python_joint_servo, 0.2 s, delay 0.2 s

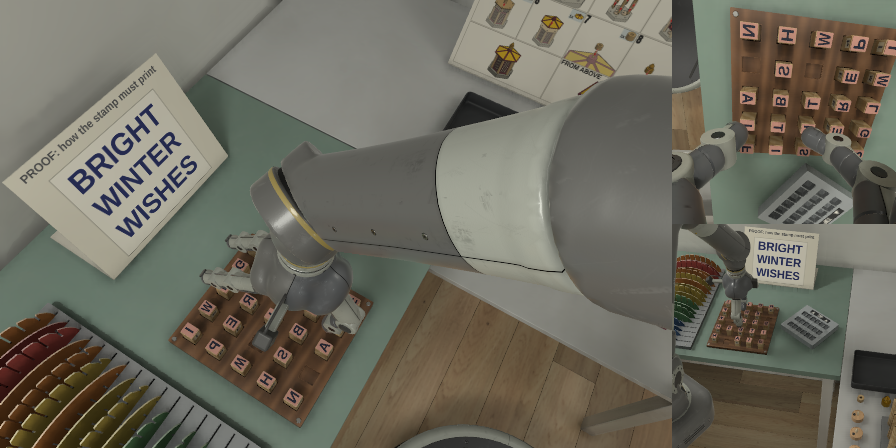R joints -27 24 -9 117 -4 42 -29, 518 162 115, 5 3 -100, 85 53 6, 51, tips 0 -47 176, 30 125 157, 0 27 178, -30 125 157. Torso joints 755. Camera 310 263 749, 40 -28 -87, -51 -86 5
arm.servo_j([-0.471, 0.413, -0.157, 2.046, -0.067, 0.735, -0.514])
arm.gripper.move(0.051)
arm.move_thumb(0.000, -0.047, 0.176)
arm.move_index(0.030, 0.125, 0.157)
arm.move_middle(0.000, 0.027, 0.178)
arm.move_ring(-0.030, 0.125, 0.157)
torso.move(0.755)

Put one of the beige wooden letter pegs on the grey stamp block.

arm.servo_j([-0.479, 0.495, -0.141, 2.075, 0.004, 0.592, -0.430])
arm.gripper.move(0.030)
arm.move_thumb(0.000, -0.028, 0.175)
arm.move_middle(0.000, 0.023, 0.178)
